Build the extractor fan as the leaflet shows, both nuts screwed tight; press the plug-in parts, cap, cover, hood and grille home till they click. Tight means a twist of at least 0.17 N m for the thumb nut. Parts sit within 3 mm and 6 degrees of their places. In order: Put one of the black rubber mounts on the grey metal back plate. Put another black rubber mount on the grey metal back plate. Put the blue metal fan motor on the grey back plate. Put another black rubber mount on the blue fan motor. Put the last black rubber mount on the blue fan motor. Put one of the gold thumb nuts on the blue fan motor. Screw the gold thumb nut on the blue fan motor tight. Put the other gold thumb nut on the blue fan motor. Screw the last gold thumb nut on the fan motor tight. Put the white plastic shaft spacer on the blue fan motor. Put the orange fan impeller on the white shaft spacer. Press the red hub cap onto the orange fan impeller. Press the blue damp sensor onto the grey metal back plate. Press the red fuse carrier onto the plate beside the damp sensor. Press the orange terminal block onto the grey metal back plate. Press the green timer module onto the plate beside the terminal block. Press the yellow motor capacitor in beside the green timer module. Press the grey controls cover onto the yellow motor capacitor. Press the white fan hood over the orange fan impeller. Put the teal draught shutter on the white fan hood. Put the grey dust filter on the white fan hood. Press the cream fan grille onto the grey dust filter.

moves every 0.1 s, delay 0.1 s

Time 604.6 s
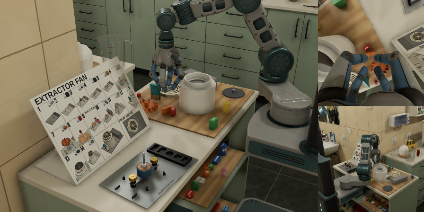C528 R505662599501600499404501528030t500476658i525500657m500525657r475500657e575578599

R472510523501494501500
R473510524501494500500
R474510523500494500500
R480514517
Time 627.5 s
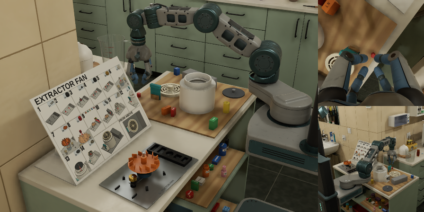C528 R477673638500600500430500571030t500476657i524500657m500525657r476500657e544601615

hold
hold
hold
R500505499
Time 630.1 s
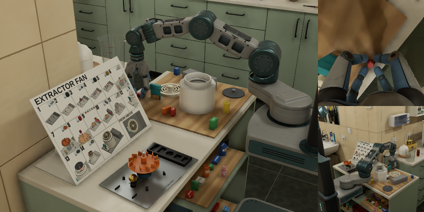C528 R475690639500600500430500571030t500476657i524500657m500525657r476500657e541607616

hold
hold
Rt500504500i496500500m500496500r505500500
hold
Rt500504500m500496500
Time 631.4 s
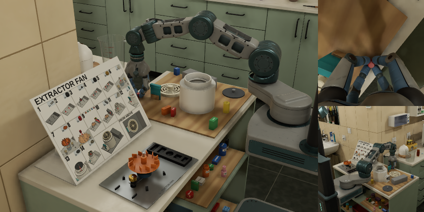C528 R475690639500600500430500571013t500484657i517500657m500516657r485500657e541607616

Rm500476485
hold
Rt500515492
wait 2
R500496500
R500493500
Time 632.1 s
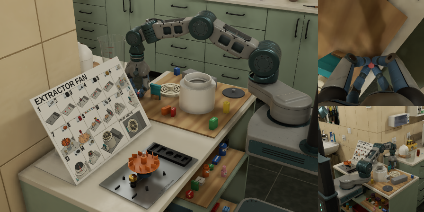C528 R475690639500600500430500571011t500485656i516500656m500516656r486500656e541607616

R500491500
R500490499
R500486499
R500481499e502497499
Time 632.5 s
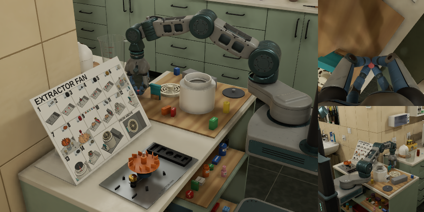C528 R475687639500600500430500571011t500485656i516500656m500516656r486500656e542606615

R500478499
R500477499
R499477499
R500478498
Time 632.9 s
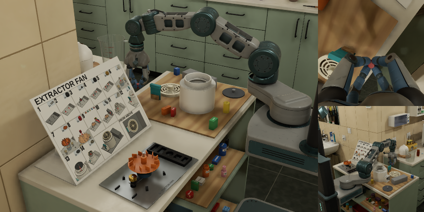C528 R475678639499600500430499571011t500485656i516500656m500516656r486500656e543603615

R505478490
R510478481
R513477478
R514478477499501499500
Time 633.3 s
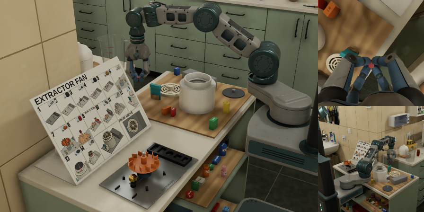C528 R477668634499600500430499571011t500485656i516500656m500516656r486500656e546598612

R521485471499502499500
R528493465500502499500
R531496462500503500500
R531496461499503500500e533483488
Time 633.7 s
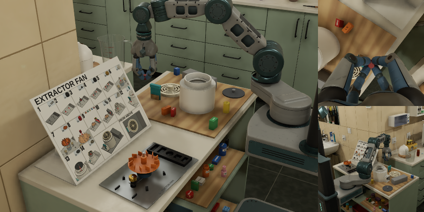C528 R486662622500600501431500573011t500485656i516500656m500516656r486500656e556588607

R531496460499503499500
R531495461499503499500
R530496461499503499500
R530497460
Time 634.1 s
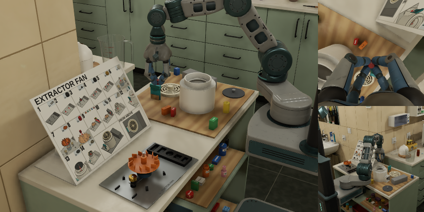C528 R499660605500600500435499576011t500485656i516500656m500516656r486500656e570581601

R525498456499503500500
R519499451500503500500
R516499449500503499500
R515500448499503499500
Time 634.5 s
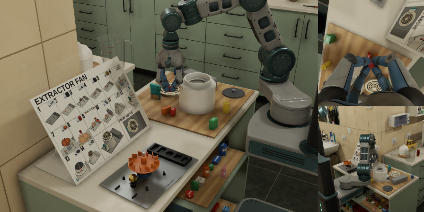C528 R510659586499600500438499579011t500485656i516500656m500516656r486500656e579575595

R516500449499503499500
R514500450499503499500
R501501451500503500500
R486502453500503500500e478510479
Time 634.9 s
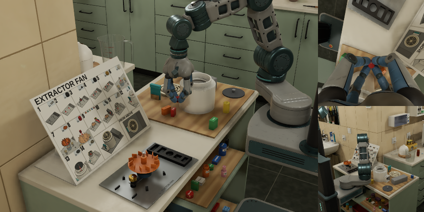C528 R516659564500600500442500581011t500485656i516500656m500516656r486500656e581574589

R478503454
R477503455499502500500
R477503455499503500500
R479503455499503500500t500514492i475500484
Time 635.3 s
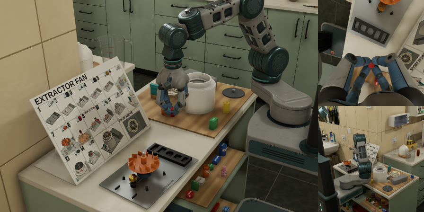C528 R509660544500600500445500584011t500486656i516500656m500515656r486500656e570578579

R479502455500503501500
R479502454500503501500
R478503454
R479503457499502500500
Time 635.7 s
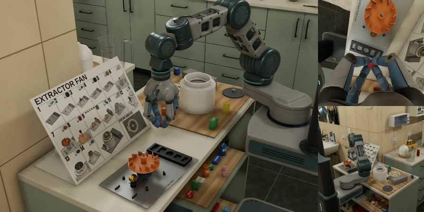C528 R500661524501600500449500586011t500486656i516500656m500515656r486500656e557584566

R483503467499502501500
R488504478500501501500e488512483
R491503485500501501500
R491504486
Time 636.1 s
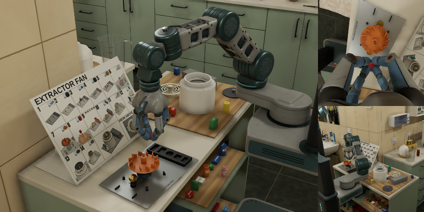C528 R492663510501600500451500587011t500486656i516500656m500515656r486500656e547589555

R491504484
R492503485500501500500
R495502491
hold
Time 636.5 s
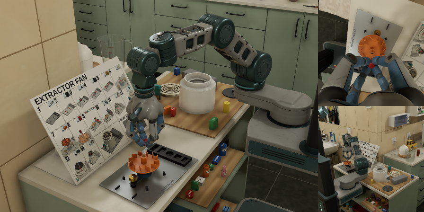C528 R488664503501600500452500588011t500486656i516500656m500515656r486500656e543593550

hold
R499501498
R498502495
R497502494
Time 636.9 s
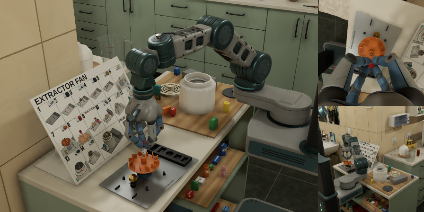C528 R488665502501600500453500588011t500486656i516500656m500515656r486500656e542593549

R498502495
R498502495
R498502494
R498502496t500514493m501476485r524499486
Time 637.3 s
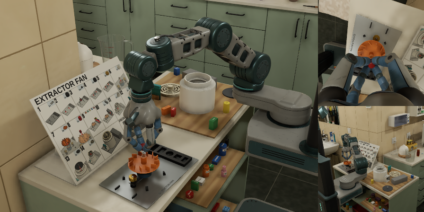C528 R487666500501600500453500588011t500486656i516500656m500515656r486500656e541594547

R499503499
hold
hold
hold
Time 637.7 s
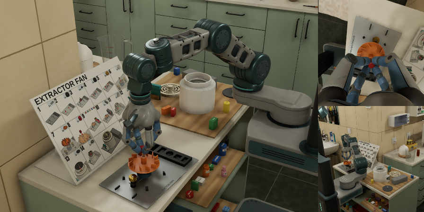C528 R486667499501600500453500588011t500485656i516500656m500515656r486500657e540595546

R501501500
hold
R501501500
R501501500
R501501500
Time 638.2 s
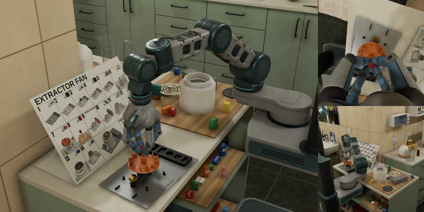C528 R486667499500600500453500588011t500485656i516500656m500515656r486500657e541595546

R501501500
R500501500
R500502501
hold
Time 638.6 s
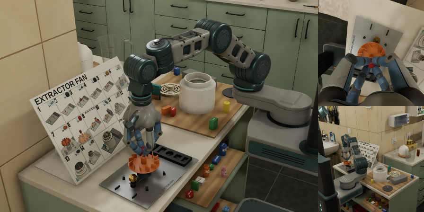C528 R487668499500600500453500588011t500485656i516500656m500515656r486500657e541595546

R500502500
Ri474499484m501476485r524499485
R500501500
R500502500
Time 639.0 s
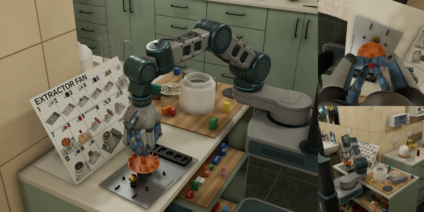C528 R487668499501600500453500588011t500486656i516500656m500515656r486500657e541595546

hold
R500503500
R500500500
hold
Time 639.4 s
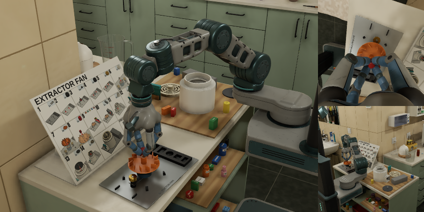C528 R487668499500600500453500588011t500486656i516500656m500515656r486500657e541595546

hold
hold
Ri474499484m501477486r524499485
Ri474499484m501477486r524499485
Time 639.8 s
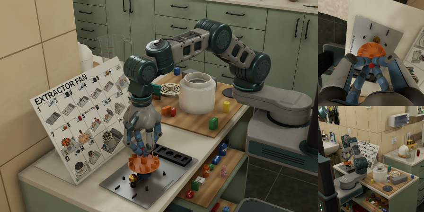C528 R487668499500600500453500588011t500485656i516500656m500515656r486500657e541595546

R500501500i474499484m501477486r524499485
R500502500i474499484m501477486r524499485
R500503500i474499484m501477486r524499485
Ri474499484m501477486r524499485
R500501500i474499484m501477486r524499485
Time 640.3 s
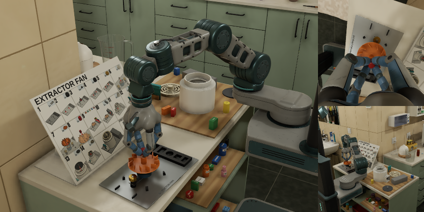C528 R487669499501600500453500588011t500486656i516500656m500515656r486500657e541596546

R500502500i474499484m501477486r524499485
R500503499i474499484m501477486r524499485
R500503499i474499484m501477486r524499485
R500503500i474499484m501477486r524499485
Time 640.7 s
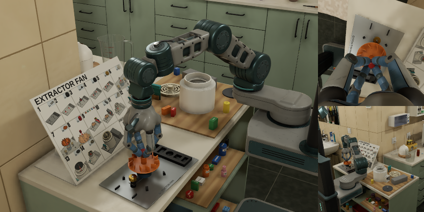C528 R487670499501600500453500588011t500486656i516500656m500515656r486500657e541596546

R500504500i474499484m501477486r524498485
R500504500i474499484m501477486r524498485
R500503500i474498484m501477486r524498485
Ri474498484m501477486r524498485
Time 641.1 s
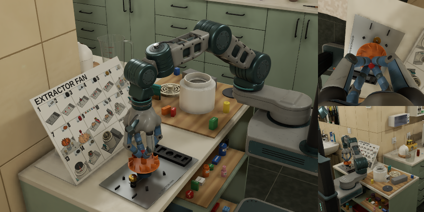C528 R487671499500600500453500588011t500486656i516500656m500515656r486500657e541596546

R500504500i474498484m501477486r524498485
R500503500i474498484m501477486r524498485
R500502499500500500500i474498484m501477486r524498485
Ri474498484m501477486r524498485
R500501500t500513493i475498484m501477486r524498485
R499500500i474498484m501477486r524498485
Ri474498484m501477486r524498485
Ri474498484m501477486r524498485
R500499501i475498484m501477486r524498485
R500501501i475498484m501477486r524498485
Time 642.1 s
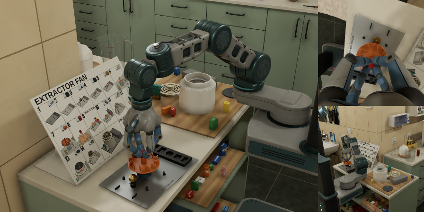C528 R487671499500600500453500588011t500486656i516500656m500515656r486500657e541596546

R500502501i474498484m501477486r524498485
R500503501i474498484m501477486r524498485
R500504500i474498484m501477486r524498485
R501504501i474498484m501477486r524498485
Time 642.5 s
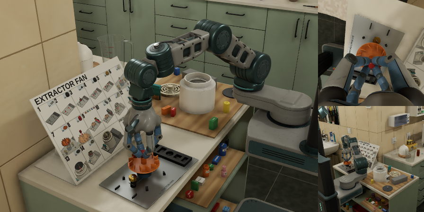C528 R487671499500600500453500588011t500486656i516500656m500515656r486500657e541596546

R501503501i474498484m501477486r524498485
R501502500i474498484m501477486r524498485
R502502500i474498484m501477486r524498485
R502501500i474498484m501477486r524498485
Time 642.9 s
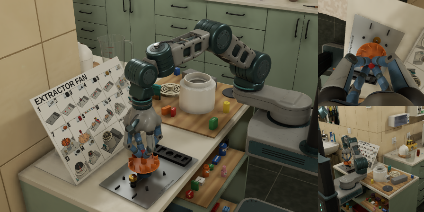C528 R487671499500600500453500588011t500486656i516500656m500515656r486500657e541596546

R502500499i474498484m501477486r524498485
R501501498i474498483m501477486r524498485
R502502498i474498483m501477486r524498485
R502503499i474498483m501477486r524498485
R502503498i474498484m501477486r524498485
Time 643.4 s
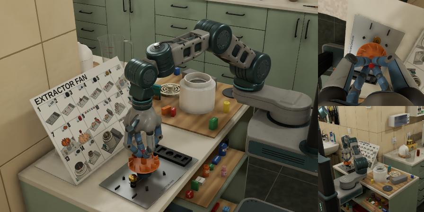C528 R487671499500600500453500588011t500486656i516500656m500515656r486500657e541596546

R501503498i474498484m501477486r524498485
R500504499i474498483m501477485r524498484
Ri474498483m501477485r524498484
Ri474498483m501477486r524498485
Ri474498483m501477486r524498485
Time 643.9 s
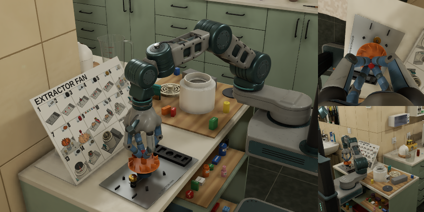C528 R487671499500600500453500588010t500486656i516500656m500515656r486500656e541596546

R500504499i474498483m501477486r524498485
R500504500i474498483m501477486r524498485
Ri475498484m501477486r524498485
Ri474498484m501477486r524498485
R501502499i474498483m501477486r524498485
R500501498i474498483m501477486r524498485
R499502499i474498483m501477486r524498485
R499503499i474498484m501477486r524498485
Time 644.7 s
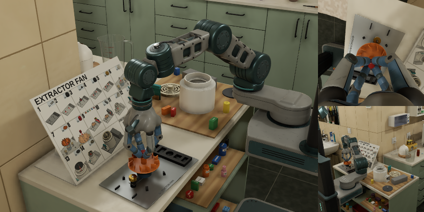C528 R487671499500600500453500588011t500486656i515500656m500515656r486500656e541596546

Ri475498484m501477486r524498485
R500504500i475498483m501477486r524498485
Ri475498483m501477486r524498485
R499503499i475498484m501477486r524498485
R499502499i475498484m501477486r524498485
Ri475498484m501477486r524498485
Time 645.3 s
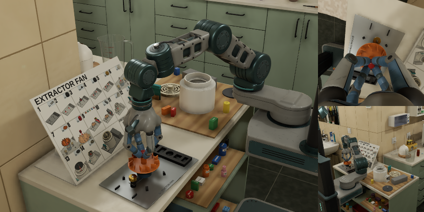C528 R487671499500600500453500588010t500486656i515500656m500515656r486500656e541596546

R499503500i475498484m501477486r524498485
R500504500i475498484m501477486r524498485
Ri475498484m501477486r524498485
R499504500i475498484m501477486r524497485
R498503500i475498484m501477486r524497485
R499502500i475498484m501477486r524497485
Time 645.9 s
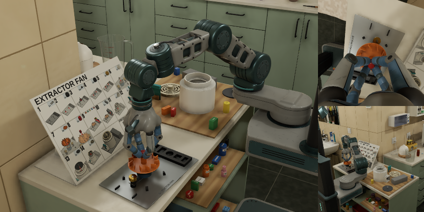C528 R487671499500600500453500588010t500486656i515500656m500515656r486500656e541596546

R500503500i475497484m501477486r524497485
Ri475497484m501477486r524497485
Ri475497484m501477486r524497485
R500504500i475497484m501477486r524497485
R499503501i475497484m501477486r524497485
R499502501i475497484m501477486r524497485
